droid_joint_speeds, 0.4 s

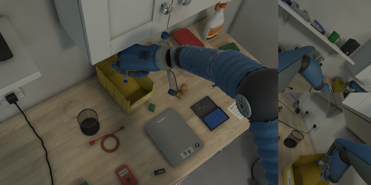R joints 125 9 -15 80 -83 41 39, 890 -370 151, 39 0 -92, 68 68 29, 1, tips 30 54 176, 33 89 179, 11 72 102, -19 69 91. L joints 139 73 38 130 20 16 -21, 657 211 383, 30 -90 -31, -95 -31 0, 154, tips 26 17 196, 37 -167 199, 7 -168 200, -22 -169 194. Torso joints 340. Camera 364 -16 1052, 39 -33 -86, -57 -82 5

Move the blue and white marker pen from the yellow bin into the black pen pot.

[0.01, -0.01, -0.01, 0.01, -0.01, 0.01, 0.04, 1.00, 0.000, 0.000, 0.000, 0.000, 0.000, 0.000, 0.000, 0.000, 0.000, 0.000, 0.000, 0.000, 0.01, 0.01, -0.01, 0.01, 0.00, 0.00, -0.01, 0.00, 0.000, 0.000, 0.000, 0.000, 0.000, 0.000, 0.000, 0.000, 0.000, 0.000, 0.000, 0.000, 0.000]
